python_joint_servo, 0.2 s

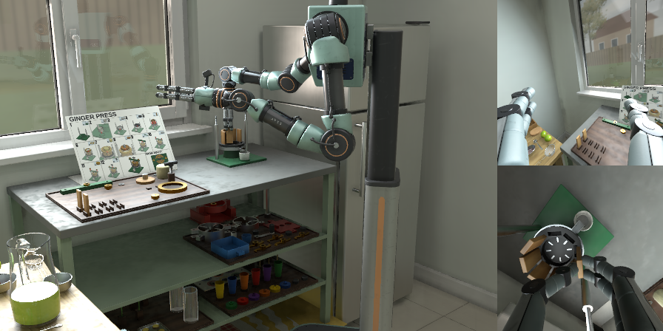R joints 38 31 54 26 -96 -113, 562 -505 165, 0 3 -100, -9 100 3, 2, tips 0 -10 145, 12 9 147, -12 10 146. L joints -14 8 132 -3 -23 91, 548 250 418, 100 -2 8, -1 -98 -18, 126, tips 0 75 145, 12 -74 147, -12 -74 147. Torso joints 897. Base. Camera -87 1911 650, 22 -94 -26, -97 -22 -1
right.servo_j([0.655, 0.545, 0.945, 0.458, -1.672, -1.968])
right.gripper.move(0.002)
right.move_thumb(0.000, -0.010, 0.145)
right.move_index(0.012, 0.009, 0.147)
right.move_middle(-0.012, 0.010, 0.146)
left.servo_j([-0.253, 0.142, 2.305, -0.061, -0.395, 1.585])
left.gripper.move(0.126)
left.move_thumb(0.000, 0.075, 0.145)
left.move_index(0.012, -0.074, 0.147)
left.move_middle(-0.012, -0.074, 0.147)
torso.move(0.897)
base.move(0.000, 0.000, 0.000)

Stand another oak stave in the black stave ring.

right.servo_j([0.670, 0.550, 0.903, 0.467, -1.657, -1.971])
right.gripper.move(0.000)
right.move_thumb(0.000, 0.009, 0.134)
right.move_index(0.012, -0.007, 0.138)
right.move_middle(-0.012, -0.006, 0.139)
